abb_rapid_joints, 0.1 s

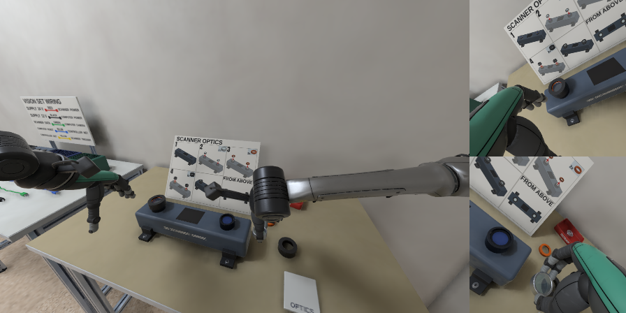R joints 119 30 -105 119 -113 83 -79, 460 -25 135, -1 -1 -100, 99 -15 0, 30, tips 15 24 124, 24 70 125, 6 67 125, -10 43 56, -22 41 51. L joints 59 99 -38 127 82 -66 34, 442 354 194, 0 0 -100, -100 0 0, 96, tips 15 12 123, 21 -106 124, 4 -106 125, -13 -107 122, -28 -104 102. Torso joints 230. Base. Camera 159 9 475, 91 10 -40, 10 -100 -1
T_ROB_R: MoveAbsJ [118.8,29.8,-104.8,119.5,-113.2,83.3,-79.5], vmax, fine, tool0;
T_ROB_R: g_MoveTo 29.6;
T_ROB_R: Set_thumb [15.3,24.0,124.2];
T_ROB_R: Set_index [24.4,69.9,125.2];
T_ROB_R: Set_middle [5.7,67.3,125.2];
T_ROB_R: Set_ring [-9.8,42.7,56.1];
T_ROB_R: Set_little [-21.8,41.4,50.8];
T_ROB_L: MoveAbsJ [59.1,98.7,-38.0,126.7,82.3,-65.8,34.4], vmax, fine, tool0;
T_ROB_L: g_MoveTo 96.0;
T_ROB_L: Set_thumb [15.1,12.0,123.1];
T_ROB_L: Set_index [21.1,-105.7,124.2];
T_ROB_L: Set_middle [4.0,-106.2,125.3];
T_ROB_L: Set_ring [-12.5,-106.9,121.5];
T_ROB_L: Set_little [-28.1,-104.4,102.2];
Set_torso [229.5];
Set_base [0.0,0.0,0.0];

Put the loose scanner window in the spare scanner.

T_ROB_R: MoveAbsJ [117.7,26.8,-103.2,113.5,-113.1,76.8,-90.1], vmax, fine, tool0;
T_ROB_R: g_MoveTo 14.6;
T_ROB_R: Set_thumb [17.1,45.4,118.3];
T_ROB_R: Set_index [22.5,58.8,122.3];
T_ROB_R: Set_middle [6.2,56.0,121.3];
T_ROB_R: Set_ring [-9.9,42.5,56.1];
T_ROB_R: Set_little [-21.4,41.0,51.7];
T_ROB_L: MoveAbsJ [59.0,98.7,-38.1,126.6,82.3,-65.8,34.4], vmax, fine, tool0;
Set_base [0.0,-0.1,0.0];
